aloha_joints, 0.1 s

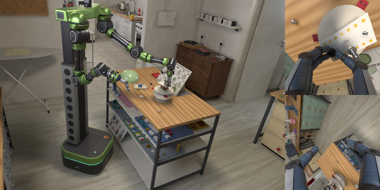R joints 27 -10 141 26 -55 154, 505 -362 327, 62 -12 -78, -78 -1 -62, 72, tips 0 -45 145, 12 44 147, -12 44 147. L joints -3 55 34 -35 -100 -74, 739 238 186, 2 -7 -100, -26 96 -7, 13, tips 0 16 145, 12 -14 146, -12 -14 146. Torso joints 719. Base. Camera 1010 -1755 1093, -22 86 -47, 95 29 9
[-0.054, 0.964, 0.590, -0.603, -1.741, -1.298, 0.10, 0.000, 0.016, 0.145, 0.012, -0.014, 0.146, -0.012, -0.014, 0.146, 0.466, -0.183, 2.454, 0.456, -0.959, 2.693, 0.57, 0.000, -0.045, 0.145, 0.012, 0.044, 0.147, -0.012, 0.044, 0.147, 0.719, 0.000, 0.000, 0.000]

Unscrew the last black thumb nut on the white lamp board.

[-0.055, 0.967, 0.584, -0.602, -1.740, -1.294, 0.00, 0.000, 0.006, 0.141, 0.012, -0.007, 0.143, -0.012, -0.006, 0.143, 0.466, -0.183, 2.454, 0.456, -0.959, 2.692, 0.58, 0.000, -0.045, 0.145, 0.012, 0.044, 0.147, -0.012, 0.045, 0.147, 0.719, 0.000, 0.000, 0.001]
